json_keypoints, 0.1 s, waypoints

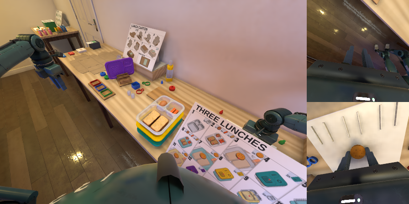R 427 -439 21, 0 0 -100, 66 75 0, 43. L 536 525 220, 0 1 -100, -31 -95 0, 25. Base. Head 6 45. Camera 110 8 577, 71 7 -70, 10 -100 0
{"right": {"points": [427.6, -438.8, 140.8, 406.7, -462.3, 20.8, 448.0, -415.2, 20.8]}, "left": {"points": [536.4, 524.4, 339.8, 528.8, 503.4, 219.8, 542.8, 546.7, 219.9]}, "base": [0.0, 0.0, 0.000], "head": [0.099, 0.779]}

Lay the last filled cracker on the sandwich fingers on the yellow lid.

{"right": {"points": [428.1, -437.6, 173.3, 408.7, -460.0, 53.4, 447.2, -415.2, 53.3]}, "left": {"points": [535.9, 524.4, 339.8, 528.7, 503.4, 219.7, 543.0, 546.6, 219.9]}, "base": [0.1, 0.0, 0.000], "head": [0.093, 0.779]}
